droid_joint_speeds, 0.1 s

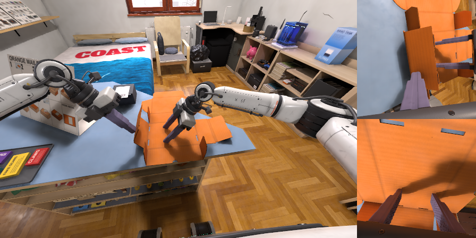R joints 75 30 -85 88 -82 59 -39, 493 10 19, 0 57 -82, -100 0 0, 70. L joints 78 51 -72 102 -78 78 -131, 464 138 101, 1 -47 -88, 0 -88 47, 0. Torso joints 254. Base. Head -6 46. Camera 147 -9 465, 69 -7 -72, -10 -99 0

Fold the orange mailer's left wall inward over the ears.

[0.01, 0.01, 0.00, 0.02, -0.01, 0.00, 0.02, 0.45, 0.02, 0.37, -0.06, 0.44, -0.20, 0.17, 0.12, 0.89, 0.000, 0.000, 0.000, 0.00, 0.00, 0.00]
